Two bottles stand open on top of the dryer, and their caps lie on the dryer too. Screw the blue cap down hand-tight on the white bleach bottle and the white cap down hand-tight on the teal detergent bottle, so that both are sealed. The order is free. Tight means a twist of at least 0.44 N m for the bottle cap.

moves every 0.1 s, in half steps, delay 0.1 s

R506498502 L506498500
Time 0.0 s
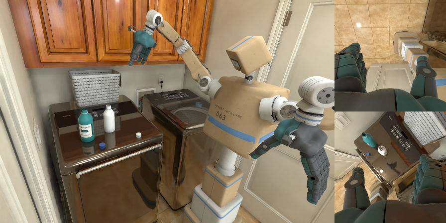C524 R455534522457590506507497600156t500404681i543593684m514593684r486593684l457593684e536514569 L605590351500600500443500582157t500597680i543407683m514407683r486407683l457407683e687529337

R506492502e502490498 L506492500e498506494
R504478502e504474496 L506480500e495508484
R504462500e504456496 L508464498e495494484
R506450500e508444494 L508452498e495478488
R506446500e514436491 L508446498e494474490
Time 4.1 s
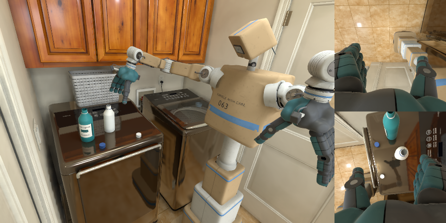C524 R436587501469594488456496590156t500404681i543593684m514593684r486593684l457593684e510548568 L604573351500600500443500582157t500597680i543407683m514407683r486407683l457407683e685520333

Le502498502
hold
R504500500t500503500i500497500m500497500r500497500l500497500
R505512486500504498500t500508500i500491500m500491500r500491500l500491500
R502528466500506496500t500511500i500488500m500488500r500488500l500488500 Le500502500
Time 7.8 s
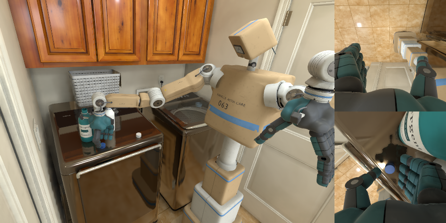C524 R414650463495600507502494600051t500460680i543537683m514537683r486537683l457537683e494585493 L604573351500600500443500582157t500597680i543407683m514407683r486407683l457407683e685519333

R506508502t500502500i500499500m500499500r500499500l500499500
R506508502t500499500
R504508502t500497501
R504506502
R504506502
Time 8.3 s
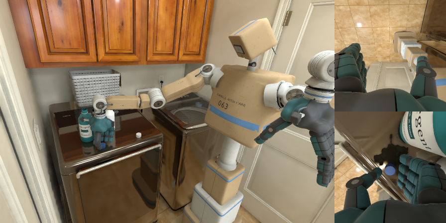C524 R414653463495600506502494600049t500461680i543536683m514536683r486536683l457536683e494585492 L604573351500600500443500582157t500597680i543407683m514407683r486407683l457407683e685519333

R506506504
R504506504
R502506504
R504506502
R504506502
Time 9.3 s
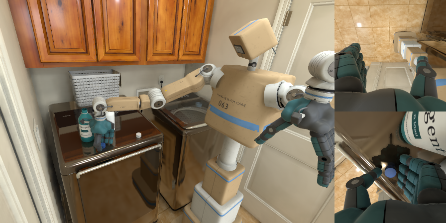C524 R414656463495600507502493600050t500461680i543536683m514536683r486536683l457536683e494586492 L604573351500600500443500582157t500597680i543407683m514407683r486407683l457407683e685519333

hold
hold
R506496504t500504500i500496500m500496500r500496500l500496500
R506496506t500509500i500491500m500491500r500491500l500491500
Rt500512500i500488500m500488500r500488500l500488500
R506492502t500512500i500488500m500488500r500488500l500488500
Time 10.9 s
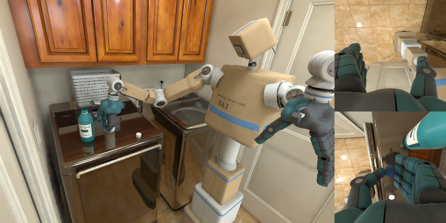C524 R425619473475597495434487574024t500474679i543524683m514524683r486524683l457524683e499591524 L604573351500600500443500582157t500597680i543407683m514407683r486407683l457407683e685519333

R503404564521428515500
R495412574526432511500
R486426585528434505500
R482440595532434501500
R480464595530438499500
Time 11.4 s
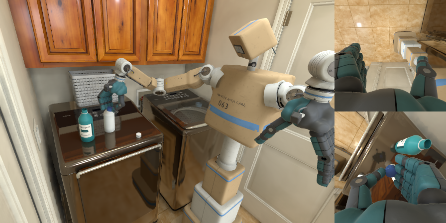C524 R422598493469595499406470514024t500474679i543524683m514524683r486524683l457524683e498575542 L604573351500600500443500582157t500597680i543407683m514407683r486407683l457407683e685520333

R478482587528442497500
R477498565522452499500
R480502541516464501500
R489502520510480502500
hold
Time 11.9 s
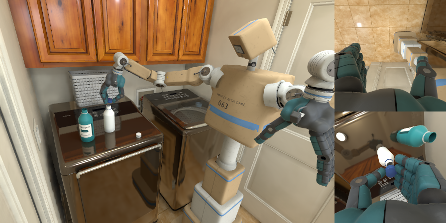C524 R416598509470595504408473471024t500474679i543524683m514524683r486524683l457524683e499569548 L604573352500600500443500582157t500597680i543407683m514407683r486407683l457407683e685520333

hold
hold
hold
hold
hold
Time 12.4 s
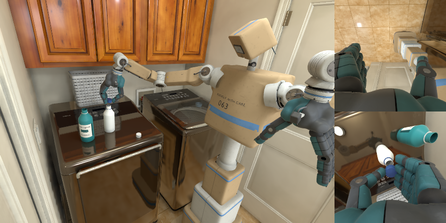C524 R416598509469595504409472471024t500474679i543524683m514524683r486524683l457524683e499569548 L604573352500600500443500582157t500597680i543407683m514407683r486407683l457407683e685520333

R506496498
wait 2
R504496500
hold
R504498500
R506504498500500502500
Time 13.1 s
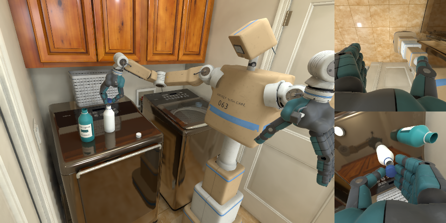C524 R416598508469595504409472471024t500474679i543524683m514524683r486524683l457524683e499569548 L604573352500600500443500582157t500597680i543407683m514407683r486407683l457407683e685520333

R506508496500500504500
R506508498
R506506498500500504500t500518494m500489497r500489497
R506506496
R508506498500500502500
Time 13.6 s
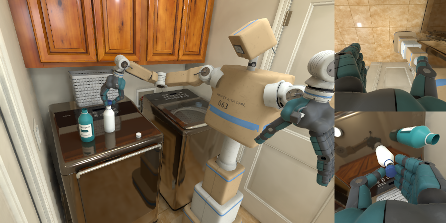C524 R417601507467594504409469471024t500474679i543524683m514524683r486524683l457524683e501571550 L604573352500600500443500582157t500597680i543407683m514407683r486407683l457407683e685520333

R508508498498500504500
R506508498
R506506498500498502500
R504504498
R502502500
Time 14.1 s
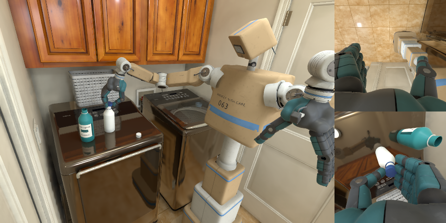C524 R417604507465594504410467470024t500474679i543524683m514524683r486524683l457524683e502572551 L604573352500600500443500582157t500597680i543407683m514407683r486407683l457407683e685520333

R498500500
R496498500500502500500
R496496500500504498500
R496496500498508494500
R494498502499518484500
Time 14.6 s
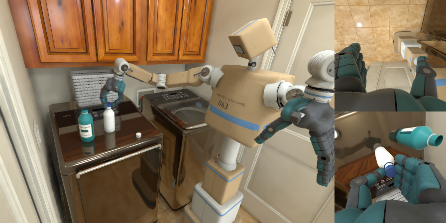C524 R416604507467594504409470473024t500474679i543524683m514524683r486524683l457524683e500573548 L604573352500600500443500582157t500597680i543407683m514407683r486407683l457407683e685520333

R492500502497526476500
R494502498497526474500
R498502498499522478500
R504502500501512488500
R508504502500504498500
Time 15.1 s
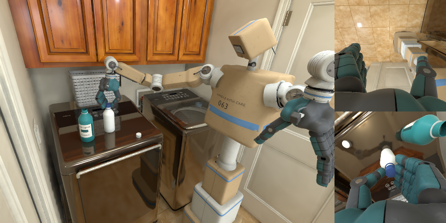C524 R414606507489599506401489493024t500474679i543524683m514524683r486524683l457524683e493572533 L604573351500600500443500582157t500597680i543407683m514407683r486407683l457407683e685520333

R508506504
R506506504
R504508502
R502510500
hold
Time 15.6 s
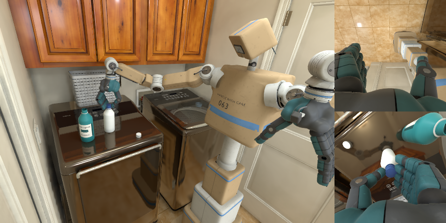C524 R415607507488599506401488493024t500474679i543524683m514524683r486524683l457524683e493573534 L605573351500600500443500582157t500597680i543407683m514407683r486407683l457407683e685520333

R502510502
hold
hold
R504510504500506498500 L494504504502492504500t500495500i500505500m500505500r500505500l500505500e479554473
R504510504498516496500 L476512507506484508500t500490500i500510500m500510500r500510500l500510500
